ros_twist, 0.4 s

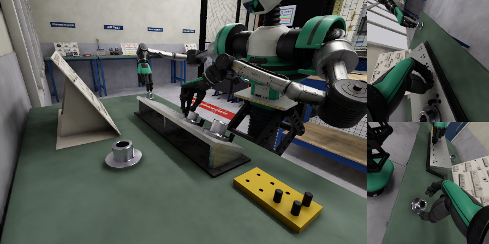R 405 -466 65, -1 0 -100, 32 95 0, 51, tips 15 14 124, 23 80 125, 7 80 125, -10 40 66, -21 39 60. L 444 -27 66, 43 0 -90, -2 100 -1, 5, tips 15 -36 125, 24 -54 125, 6 -58 126, -10 -42 58, -21 -41 52. Base. Camera 849 532 307, -52 -76 -38, -83 56 1

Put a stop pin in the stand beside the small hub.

right_twist: {linear: {x: 0.000, y: 0.000, z: 0.000}, angular: {x: 0.00, y: 0.00, z: 0.00}}
right_gripper: {position: 0.051}
right_thumb: {thumb_x: 0.000, thumb_y: 0.000, thumb_z: 0.000}
right_index: {index_x: 0.000, index_y: 0.000, index_z: 0.000}
right_middle: {middle_x: 0.000, middle_y: 0.000, middle_z: 0.000}
right_ring: {ring_x: 0.000, ring_y: 0.000, ring_z: 0.000}
right_little: {little_x: 0.000, little_y: 0.000, little_z: 0.000}
left_twist: {linear: {x: 0.005, y: 0.000, z: -0.009}, angular: {x: 0.00, y: 0.00, z: 0.00}}
left_gripper: {position: 0.000}
left_thumb: {thumb_x: 0.000, thumb_y: 0.000, thumb_z: 0.000}
left_index: {index_x: 0.000, index_y: 0.000, index_z: 0.000}
left_middle: {middle_x: 0.000, middle_y: 0.000, middle_z: 0.000}
left_ring: {ring_x: 0.000, ring_y: 0.000, ring_z: 0.000}
left_little: {little_x: 0.000, little_y: 0.000, little_z: 0.000}
cmd_vel: {linear: {x: 0.000, y: 0.000}, angular: {z: 0.000}}
